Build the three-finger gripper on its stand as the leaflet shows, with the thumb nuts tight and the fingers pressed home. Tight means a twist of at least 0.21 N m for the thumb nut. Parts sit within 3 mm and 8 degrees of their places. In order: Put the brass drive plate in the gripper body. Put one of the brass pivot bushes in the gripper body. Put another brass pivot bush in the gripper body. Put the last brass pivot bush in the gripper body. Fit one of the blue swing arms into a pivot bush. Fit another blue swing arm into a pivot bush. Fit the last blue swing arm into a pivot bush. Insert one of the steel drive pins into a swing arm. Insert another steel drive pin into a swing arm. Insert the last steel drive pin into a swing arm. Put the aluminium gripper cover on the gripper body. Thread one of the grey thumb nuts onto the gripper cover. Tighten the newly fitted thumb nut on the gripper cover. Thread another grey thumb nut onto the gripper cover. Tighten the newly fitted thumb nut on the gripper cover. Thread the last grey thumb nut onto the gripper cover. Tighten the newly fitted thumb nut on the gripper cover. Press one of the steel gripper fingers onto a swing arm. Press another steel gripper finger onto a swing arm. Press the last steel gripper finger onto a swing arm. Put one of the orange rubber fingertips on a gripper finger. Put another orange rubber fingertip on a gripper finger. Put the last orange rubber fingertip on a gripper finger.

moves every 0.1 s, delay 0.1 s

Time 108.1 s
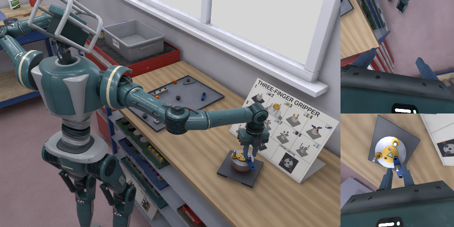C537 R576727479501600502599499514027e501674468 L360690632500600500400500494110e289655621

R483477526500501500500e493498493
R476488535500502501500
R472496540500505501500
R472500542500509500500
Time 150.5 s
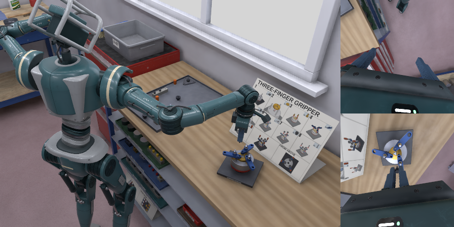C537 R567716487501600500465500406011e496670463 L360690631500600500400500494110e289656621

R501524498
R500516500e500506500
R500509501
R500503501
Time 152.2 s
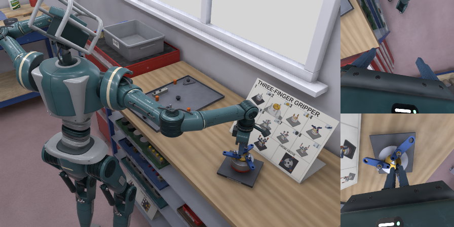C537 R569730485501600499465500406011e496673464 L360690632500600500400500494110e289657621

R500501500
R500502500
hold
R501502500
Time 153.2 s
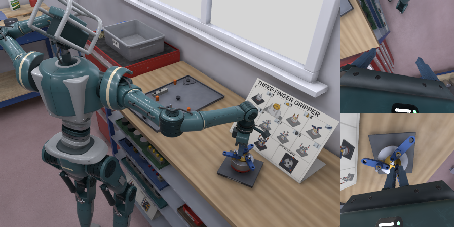C537 R568732485501600499465500406011e496674464 L360690632500600500400500494110e289657621

R501503500
R501503500
R501504500
R501505500
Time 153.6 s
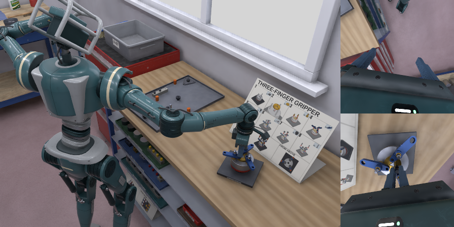C537 R569733485501600499465500406011e496674464 L360690632500600500400500494110e289657621

R502505500
R501500500
hold
hold
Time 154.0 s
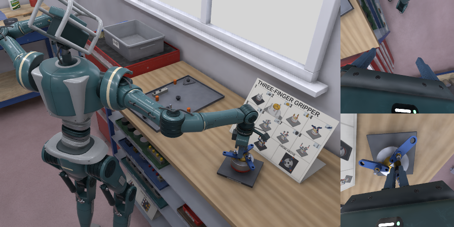C537 R568734485501600499465500406011e497674464 L360690632500600500400500494110e289657621

hold
hold
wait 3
R501500500
hold
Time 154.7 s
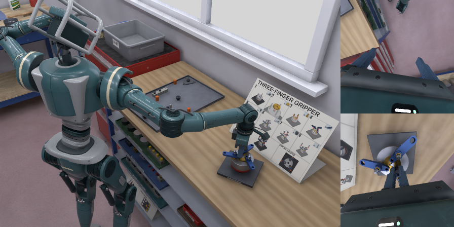C537 R568734485501600499465500406011e496674464 L360690632500600500400500494110e289657621

R501501500
hold
R501502501
hold
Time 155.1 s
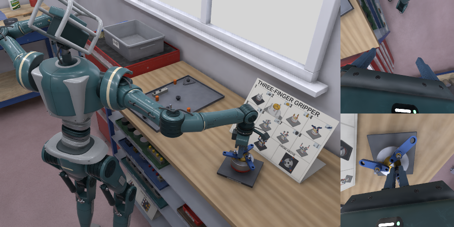C537 R569734485501600499465500406011e497674464 L360690632500600500400500494110e289657621

hold
R501501501
R500502500
hold
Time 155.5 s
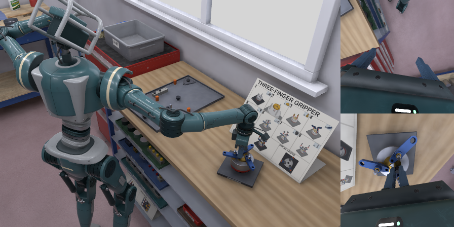C537 R569735485501600499464500407011e497674464 L360690632500600500400500494110e289657621

R501502500
R500503500
hold
R500504500
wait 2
R500503500500500500515
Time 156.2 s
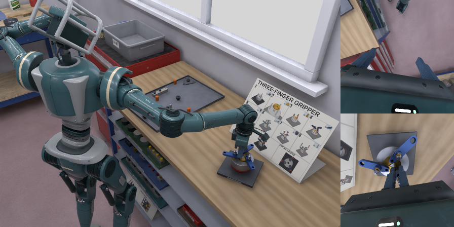C537 R568735485502600499465500407011e496674464 L360690632500600500400500494110e289657621

R500503500500500500507
hold
hold
hold
R500499499
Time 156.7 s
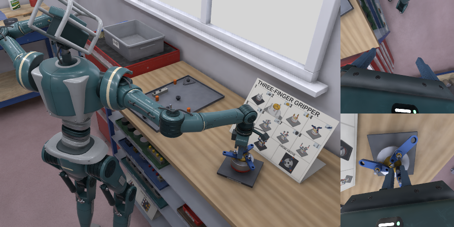C537 R568735485502600499465500406017e496674464 L360690632500600500400500494110e289657621

R500495499
R500486500
R499477500
R498470502
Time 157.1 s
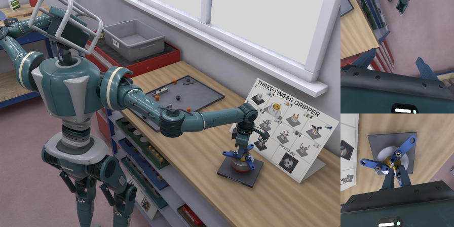C537 R569732485502600499465500407018e496673464 L361690631500600500400500494110e289657621

R496467507e500495500
R491472519
R486480531500499501500
R482490538499496501500
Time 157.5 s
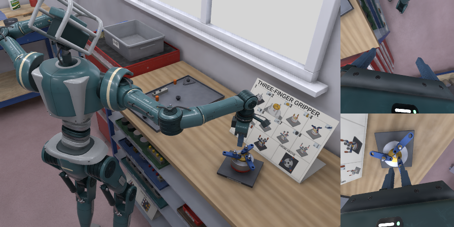C537 R566719489502600499464500407018e495670463 L360690631500600500400500494110e289657621

R480499542500493500500
R480502542500492500500e504503503
R480501542500491501504
R480501542501491501500
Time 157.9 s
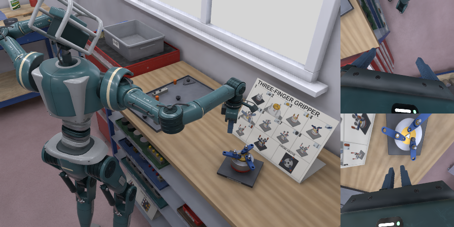C537 R559716504502600499471499404018e496670464 L360690632500600500400500494110e289657621

R480502542501492500500
R479502542500492500500
R479501542500491501500e514504515
R479501542500491501500
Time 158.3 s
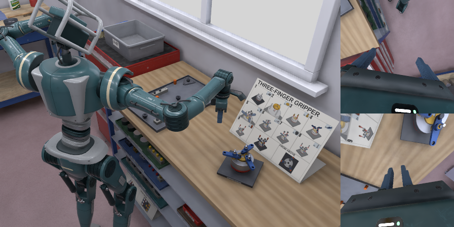C537 R550717523502600499484499401022e501670468 L360690632500600500400500494110e289657621

R479501542500492500500
R479501542501492500500
R478503542501492500500
R478503542500492500500
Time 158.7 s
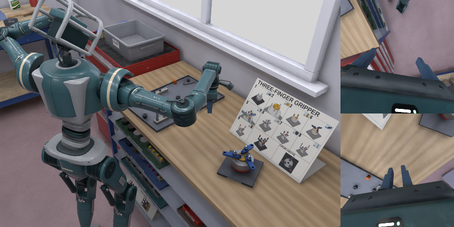C537 R540717545502600499499499400022e508671477 L360690632500600500400500494110e289657621

R479502542500492500500
R479502542500492501500
R478503541500491501500e515503535
R477504540500491500500
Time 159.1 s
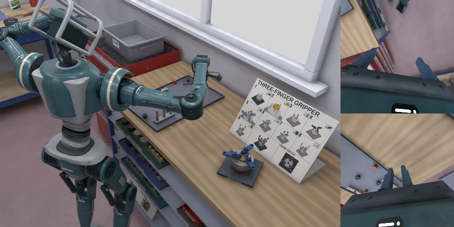C537 R530718564501600499511499401022e516674491 L360690632500600500400500494110e289657621

R476504539501492500500
R476504539501492500500e509505538
R477504540500492500500
R475504540500492500500e505503542
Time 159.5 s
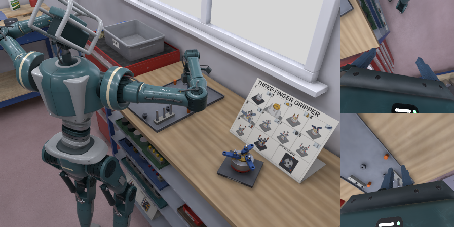C537 R520720581501600499525499403022e522676507 L360690632500600500400500494110e289656621

R474504539500492500500 Le501503500
R474504539501492500500e500503541
R474504538501491500500
R474503538501491500500
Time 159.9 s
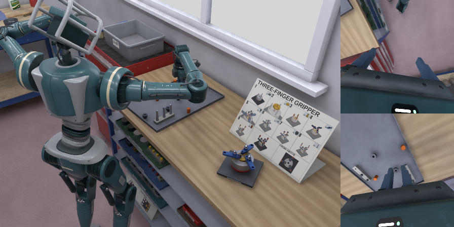C537 R509722599501600499536499407022e523679527 L360690632500600500400500494110e289656621

R474505537500492500500
R473504538500492500500
R472503537500492500500
R472504536500492500500
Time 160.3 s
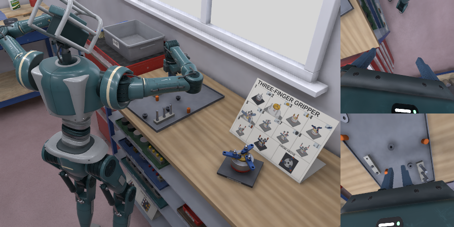C537 R497724616501600500548499413022e519680546 L360690632500600500400500494110e289656621

R474507536501492500500
R477516534501493500500
R480525530501495500500
R486533521
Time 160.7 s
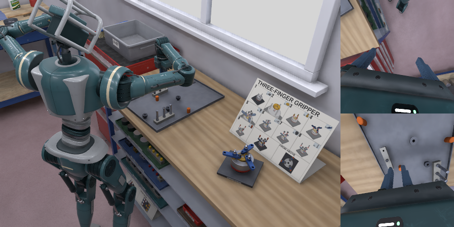C537 R487726631501600500557499418022e512682563 L360690632500600500400500494110e289656621

R492536511e492512509
R498532504
R500525501
R500517500
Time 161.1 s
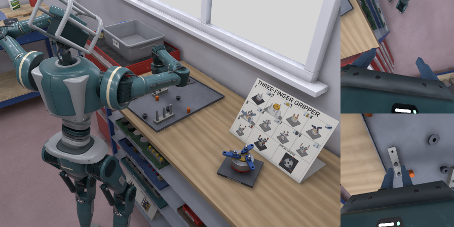C537 R482741639502600500560499420022e507687568 L360690632500600500400500494110e289656621

R500510500500500500500
R501504500
R501501500
hold
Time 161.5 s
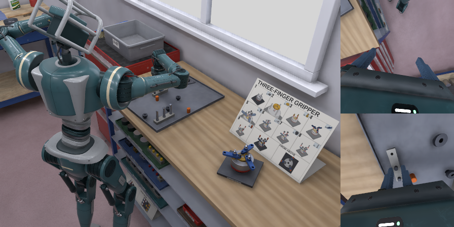C537 R482747639501600500560499420022e507689568 L360690632500600500400500494110e289656621

hold
R499502502e498497501 Le499495500
R498505503
R498507502
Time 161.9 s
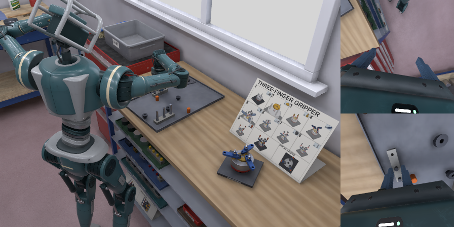C537 R482748639501600500560499420022e506689568 L361690632500600500400500494110e289655621

R499507500
R500503500
hold
hold
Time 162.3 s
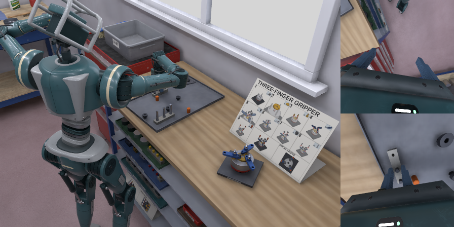C537 R481750639501600500560499420022e505690569 L360690632500600500400500494110e289655621

R501500500500500500478
hold
R500500500
hold
hold
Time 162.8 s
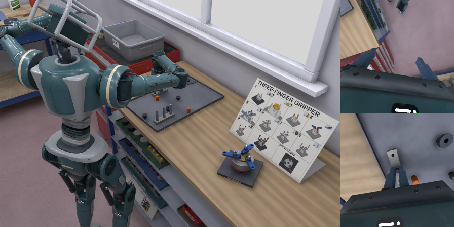C537 R482750639501600500560499420011e506690569 L360690632500600500400500494110e289655621

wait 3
R500498500
R500497500
R500495500
R500494501
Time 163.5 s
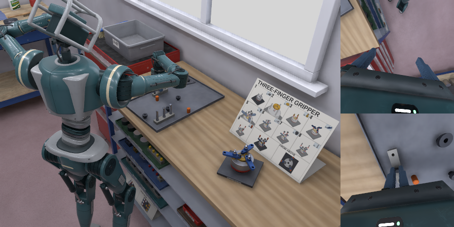C537 R481750639501600500560499420010e506690569 L360690632500600500400500494110e289655621

R500492501
R500491500
R500491499
R500490499
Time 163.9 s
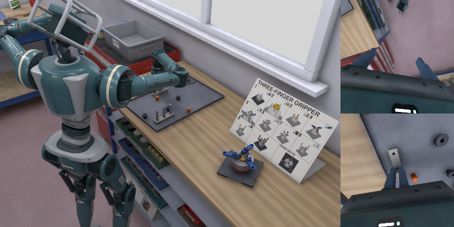C537 R481747640501600500560499420010e506688569 L360690632500600500400500494110e289655621

R500485500
R500478500
R501469499
R503463496
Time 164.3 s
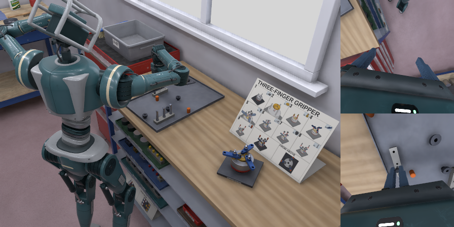C537 R481739639501600500560499420010e507685569 L360690632500600500400500494110e289655621

R509463487
R516466478
R523477469
R527488463499499501500
